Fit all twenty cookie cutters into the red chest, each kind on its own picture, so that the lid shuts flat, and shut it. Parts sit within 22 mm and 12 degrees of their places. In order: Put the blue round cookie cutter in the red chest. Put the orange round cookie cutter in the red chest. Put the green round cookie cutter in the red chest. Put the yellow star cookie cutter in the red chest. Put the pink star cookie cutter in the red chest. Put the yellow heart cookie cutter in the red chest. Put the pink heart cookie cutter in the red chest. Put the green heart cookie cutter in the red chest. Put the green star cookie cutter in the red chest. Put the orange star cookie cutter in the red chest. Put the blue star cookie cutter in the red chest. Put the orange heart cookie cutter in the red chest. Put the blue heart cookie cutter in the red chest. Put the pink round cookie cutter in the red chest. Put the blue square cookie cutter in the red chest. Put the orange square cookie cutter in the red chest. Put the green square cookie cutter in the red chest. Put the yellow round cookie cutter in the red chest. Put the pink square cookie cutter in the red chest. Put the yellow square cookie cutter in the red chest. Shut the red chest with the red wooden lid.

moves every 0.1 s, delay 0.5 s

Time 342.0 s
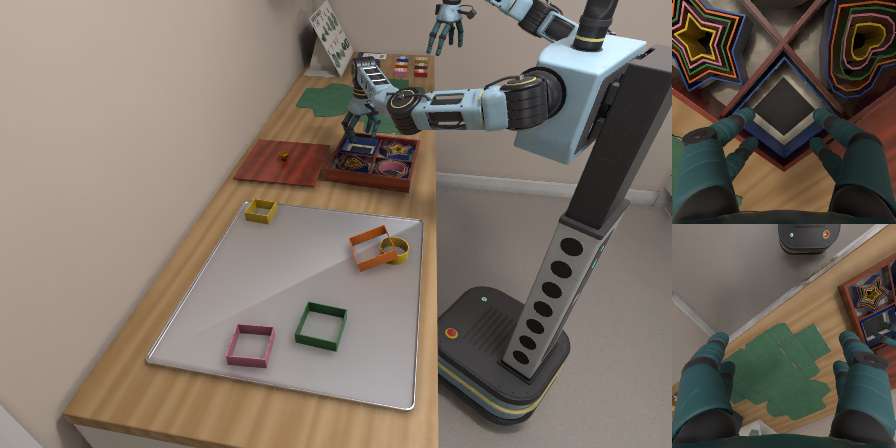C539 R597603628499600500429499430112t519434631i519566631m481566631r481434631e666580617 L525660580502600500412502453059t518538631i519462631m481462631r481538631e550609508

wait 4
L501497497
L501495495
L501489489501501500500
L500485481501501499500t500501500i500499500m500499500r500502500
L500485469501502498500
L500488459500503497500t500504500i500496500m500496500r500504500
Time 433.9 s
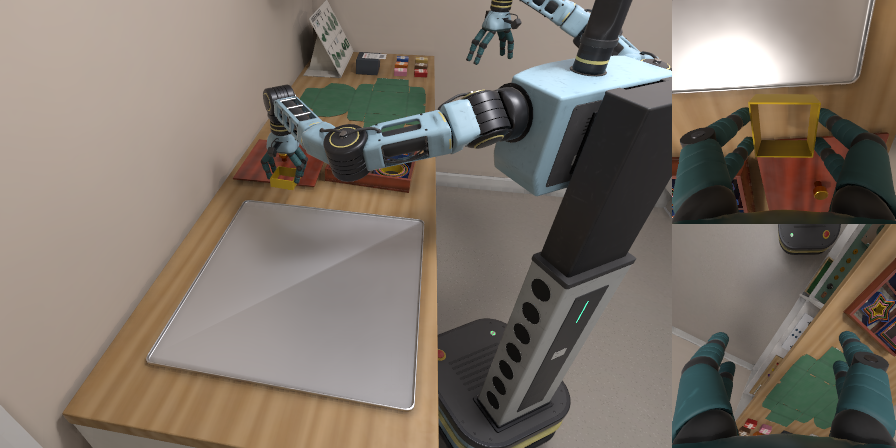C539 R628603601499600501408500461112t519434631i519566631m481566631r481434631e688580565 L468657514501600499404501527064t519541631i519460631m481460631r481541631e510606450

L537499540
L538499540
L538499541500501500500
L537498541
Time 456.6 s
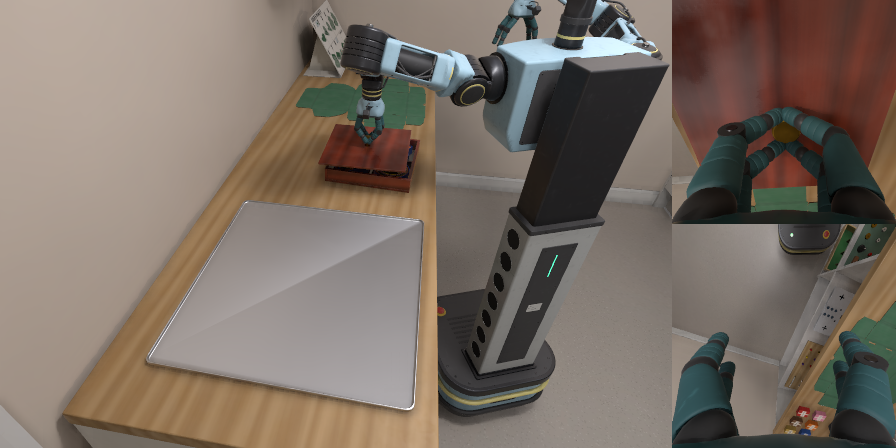C539 R662603643499600501402500480112t519434631i519566631m481566631r481434631e714580596 L531654561500600499403500526000t520504629i519494631m481496629r481508630e519567493

hold
hold
hold
hold
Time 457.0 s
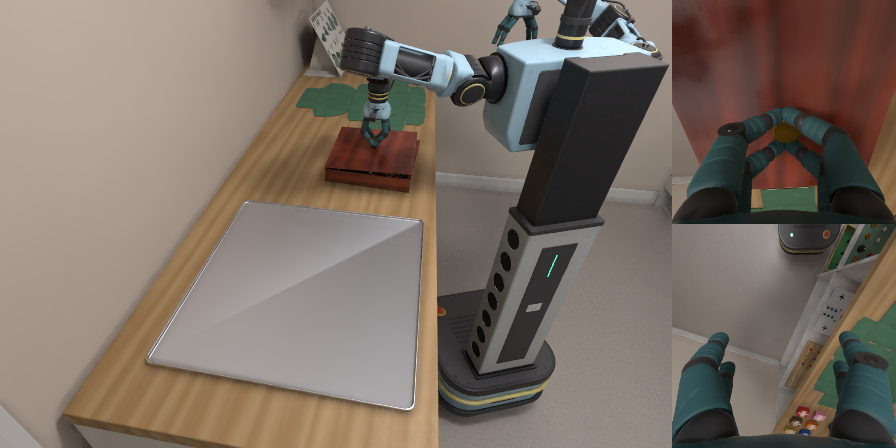C539 R662603643499600501402500480112t519434631i519566631m481566631r481434631e714580596 L535656561501600499404501527000t520504629i519494631m481496628r481508630e518568494

hold
hold
L501499500
hold
L501498499
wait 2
L501498499
hold
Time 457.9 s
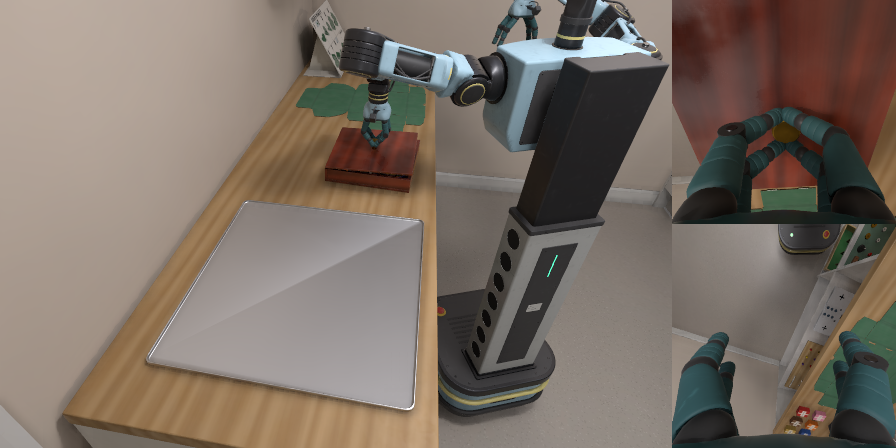C539 R662603643499600501402500480112t519434631i519566631m481566631r481434631e714580596 L535656561501600499404501527000t520504629i519494631m481496628r481508630e518569494

hold
hold
hold
L502498499500500501500
L502498499500501501500
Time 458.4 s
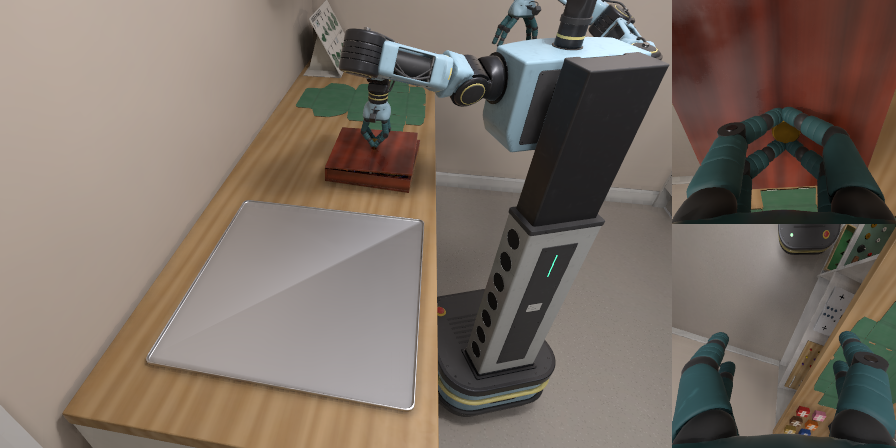C539 R662603643499600501402500480112t519434631i519566631m481566631r481434631e714580596 L535656561501600499404501527000t520504629i519494631m481496628r481508630e518569494

L503498499500502501500
L503499500500502501500
L504499500499503501500
L504500500499503501500
L503500500499503501500
L503501500500502501500
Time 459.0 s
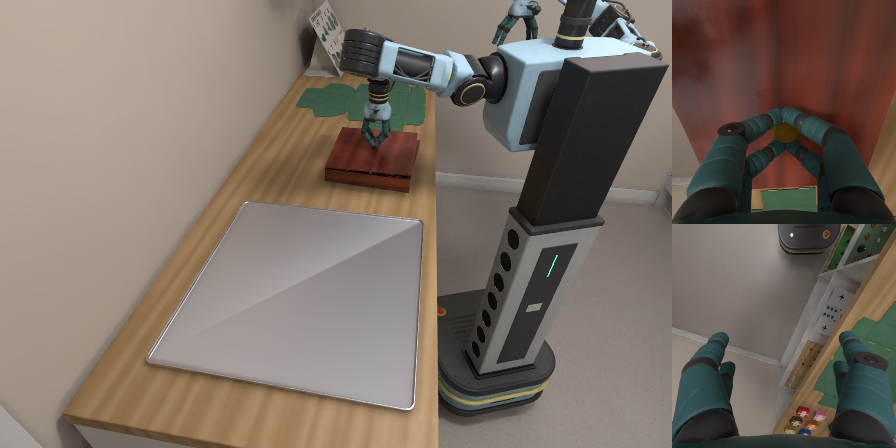C539 R662603643499600501402500480112t519434631i519566631m481566631r481434631e714580596 L535656561500600499404500527000t520504629i519494631m481496628r481508630e518569494

hold
L502500499500501501500
hold
L502498499
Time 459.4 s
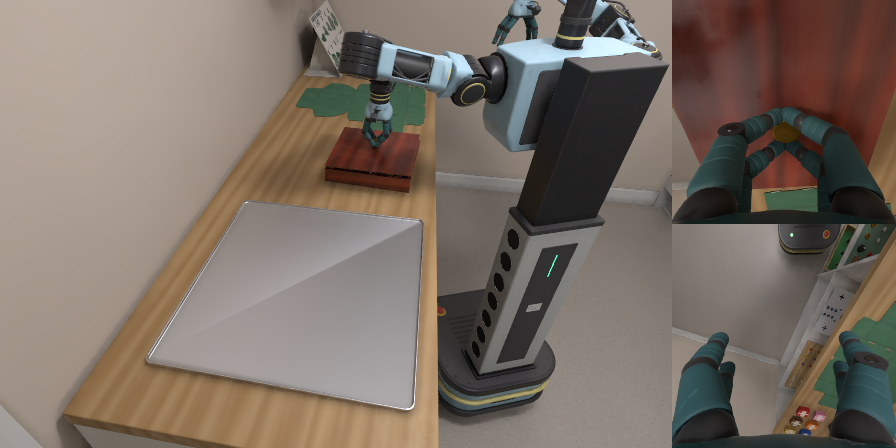C539 R662603643499600501402500480112t519434631i519566631m481566631r481434631e714580596 L536657561499600498405500531000t520504629i519494631m481496628r481508630e517570495

hold
hold
L501498499
hold
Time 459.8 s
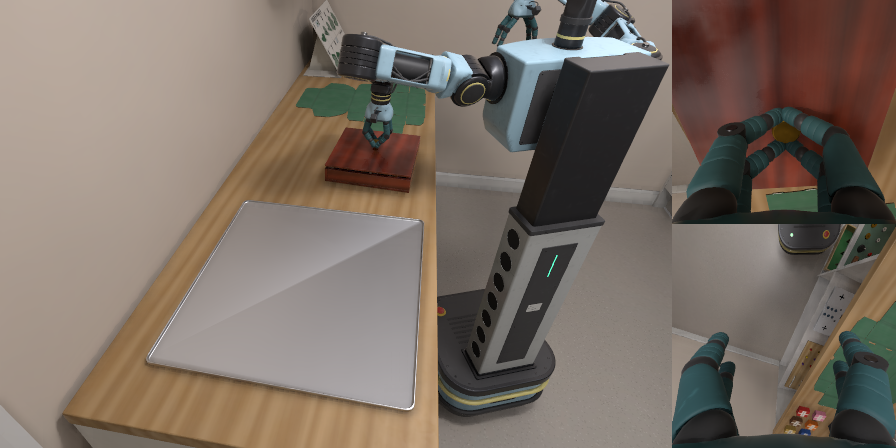C539 R662603643499600501402500480112t519434631i519566631m481566631r481434631e714580596 L536658561498600498405499532000t520504629i519494631m481496628r481508630e517572495

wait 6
L501498498
hold
L501498497
L501499497
L501500498
L501501499
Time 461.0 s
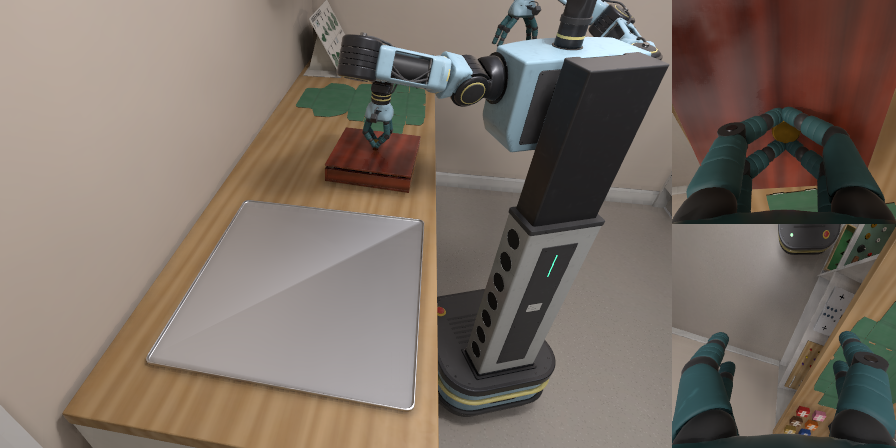C539 R662603643499600501402500480112t519434631i519566631m481566631r481434631e714580596 L536658562498600498405499532000t520504629i519494631m481496628r481508630e517572495

L501502499
L501502499
L501502499
hold
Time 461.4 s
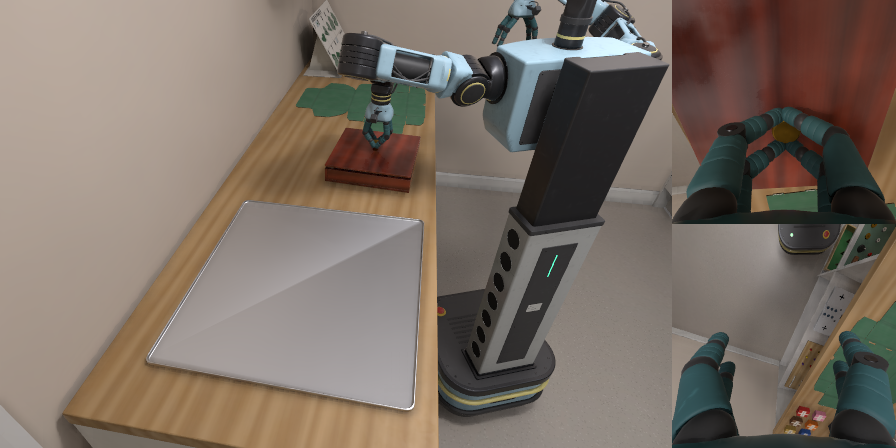C539 R662603643499600501402500480112t519434631i519566631m481566631r481434631e714580596 L536658561498600498405499532000t520504629i519494631m481496628r481508630e517571495

L501501499
hold
hold
hold
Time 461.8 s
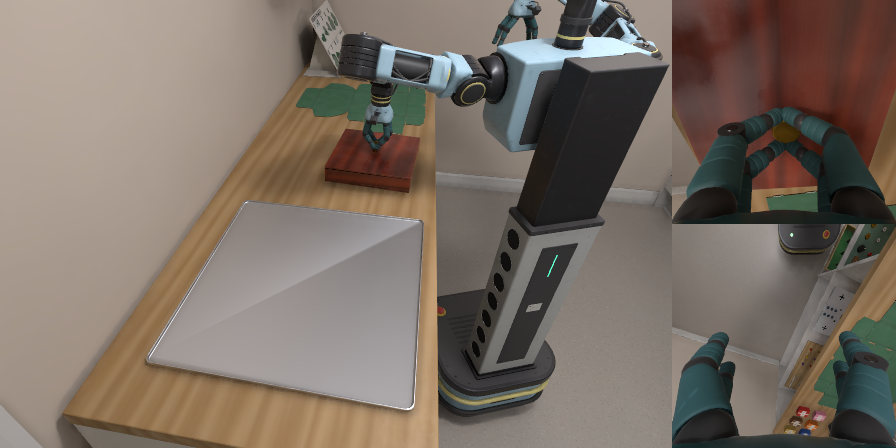C539 R662603643499600501402500480112t519434631i519566631m481566631r481434631e714580596 L536659561498600498405499532000t520504629i519494631m481496628r481508629e517572495

hold
L501501499
L501502499
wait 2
L501503499t499484491i500529481m500521486r500474484
Lt499493495i500518488m500512492r500484490
Lt499510501i500496498m500492500r500504499
Lt498519502i500480501m500478503r500518502
Lt499522503i500477502m500475504r500521503
Lt499523502i500478501m500479502r500522502
L500500499t499511500i500490500m500491500r500510500
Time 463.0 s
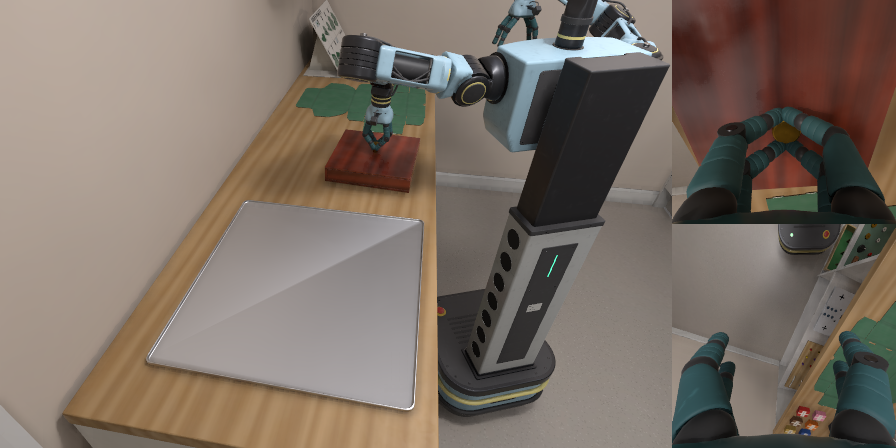C539 R662603643499600501402499480112t519434631i519566631m481566631r481434631e714580596 L536659561498600498405498533000t521504629i519494631m481496628r481508629e516572496

Lt499502500i500498500m500498500r500502500
Lt499497500
L501497499t500497500r500498500
L501493499t500506500i500493500m500493500r500506500
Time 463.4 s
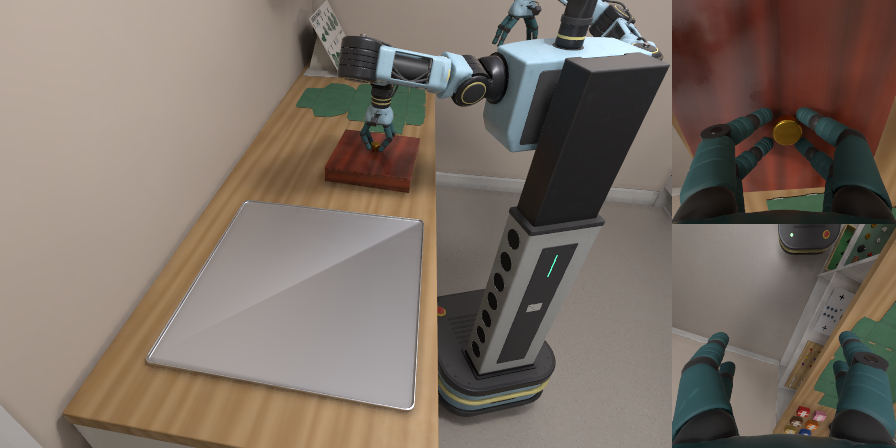C539 R662603643499600501402499480112t519434631i519566631m481566631r481434631e714580596 L536660561498600498405498532031t519524631i519477631m481477631r481524631e516573496

L501485499
L501477499t500505500i500495500m500495500r500505500
L502470499t500510500i500490500m500489500r500510500
L501466498t500505500i500494500m500494500r500506500
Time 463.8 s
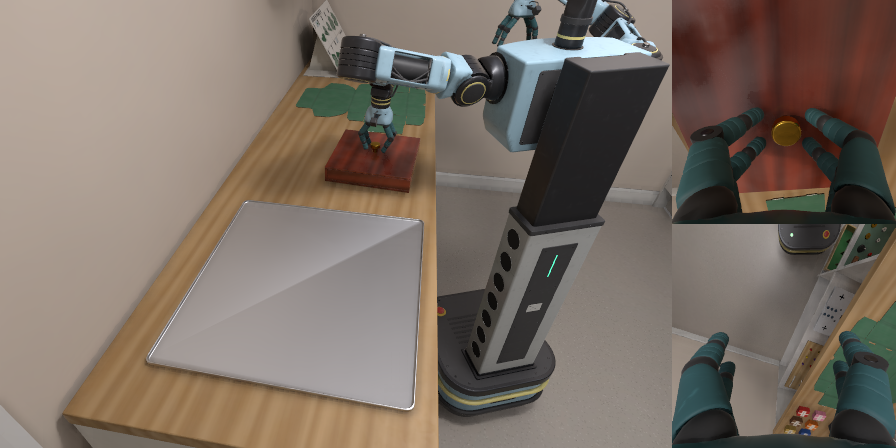C539 R662603643499600501402499480112t519434631i519566631m481566631r481434631e714580596 L536660561498600498405499532041t518529631i519471631m481472631r481529631e516573496

L499464494500500499500t500514500i500485500m500485500r500515500
L496463489t500505500i500494500m500494500r500506500
L491464482t500514500i500485500m500485500r500515500
L486465474500500499500t500506500i500494500m500494500r500506500
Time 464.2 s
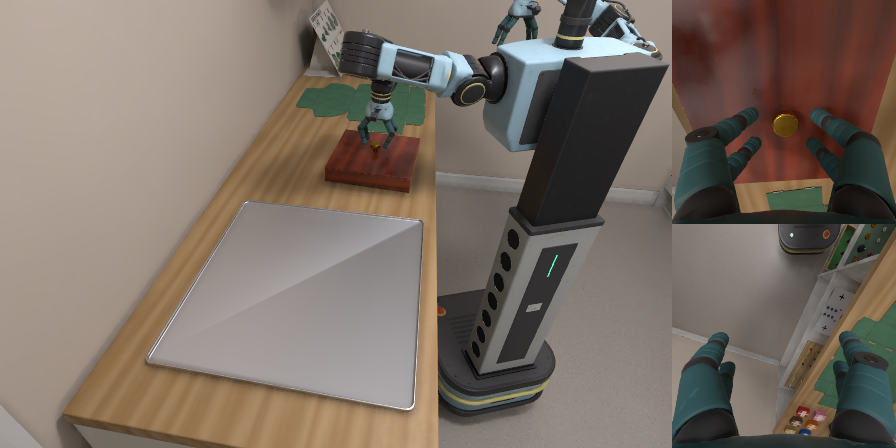C539 R662603643499600501402500480112t519434631i519566631m481566631r481434631e714580596 L536655561498600498405498532053t519535631i519465631m481466631r481534631e517570495

L480466464t500515500i500484500m500484500r500516500
L476468458500500498500t500506500i500493500m500493500r500507500
L474474456t500511499i500488499m500488499r500512499e532493456
L475482459i500493499e524507461
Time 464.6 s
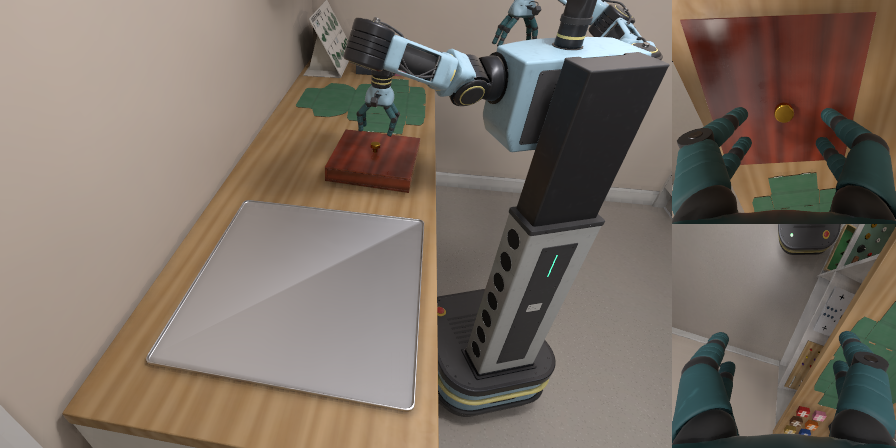C539 R662603643499600501402499480112t519434631i519566631m481566631r481434631e714580596 L535643559498600498405499532076t519547631i519454631m481454631r481546631e521563490

L479490466500500499500e515516469
L484496474499500499500t500501500m500498500r500502500e508518477
L490499483
L494500490
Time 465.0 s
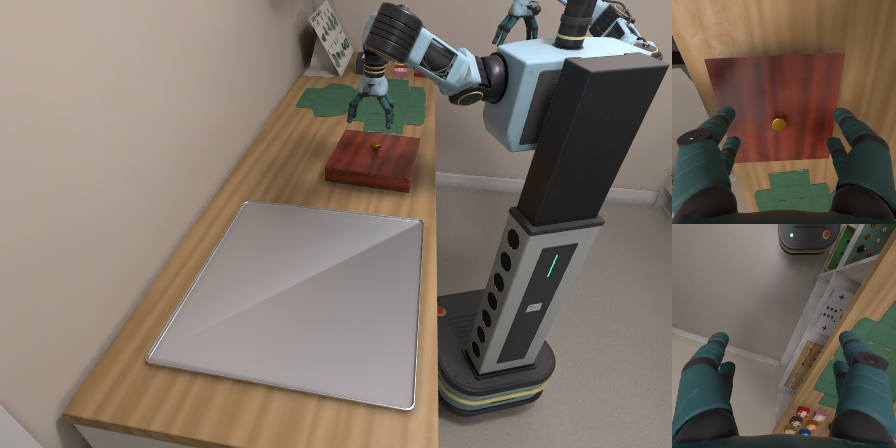C539 R662603643499600501402499480112t519434631i519566631m481566631r481434631e714580596 L528631547500600499405500533103t519560632i519440632m481440632r481559632e532554476

hold
hold
L501499498
hold
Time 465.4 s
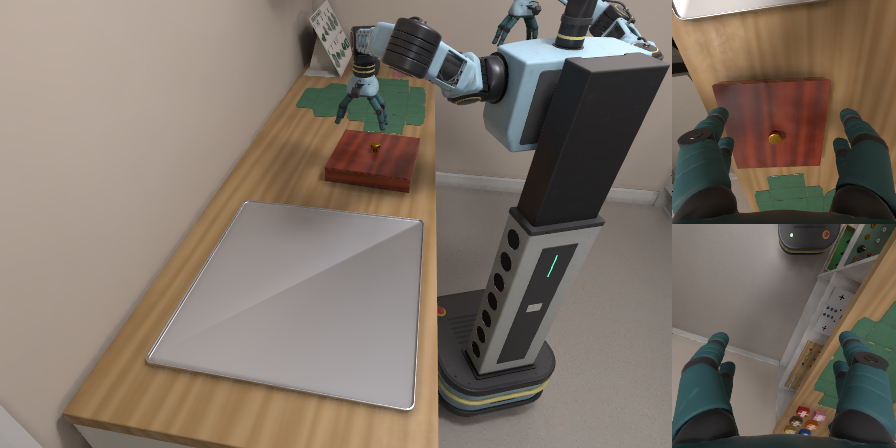C539 R662603643499600501402499480112t519434631i519566631m481566631r481434631e714580596 L521628536501600500405501533111t519566631i519434631m481434631r481566631e539558464

hold
hold
hold
hold
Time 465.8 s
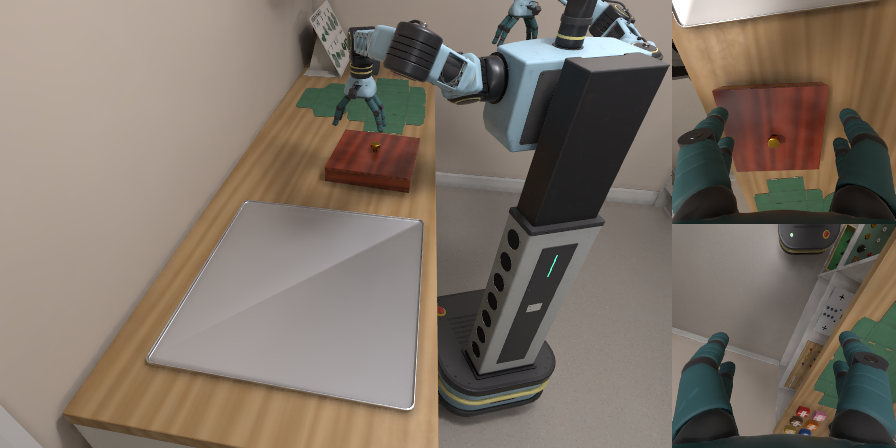C539 R662603643499600501402499480112t519434631i519566631m481566631r481434631e714580596 L520628535501600499405502533111t519566631i519434631m481434631r481566631e540559462

hold
hold
hold
hold
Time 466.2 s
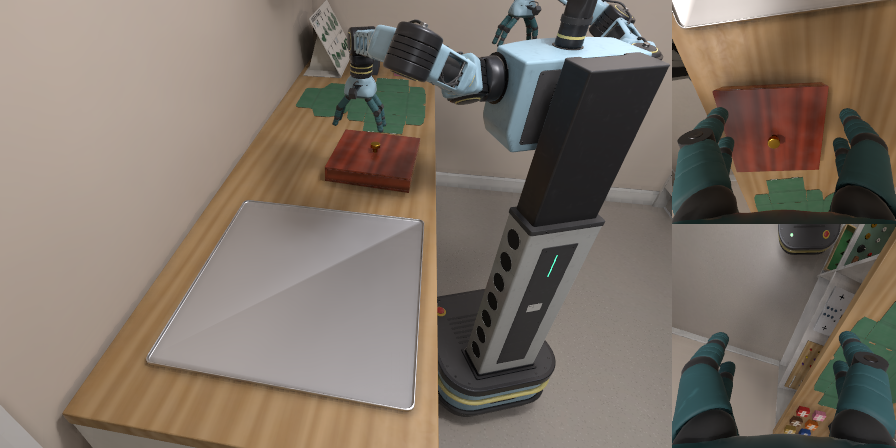C539 R662603643499600501402499480112t519434631i519566631m481566631r481434631e714580596 L520628535501600499405502533111t519566631i519434631m481434631r481566631e540559462

hold
hold
hold
hold
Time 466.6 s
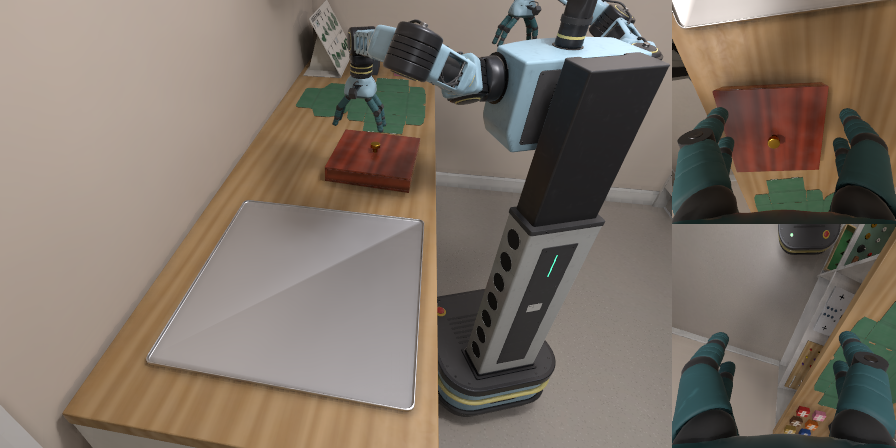C539 R662603643499600501402499480112t519434631i519566631m481566631r481434631e714580596 L520628535501600499405502533111t519566631i519434631m481434631r481566631e540559462

done
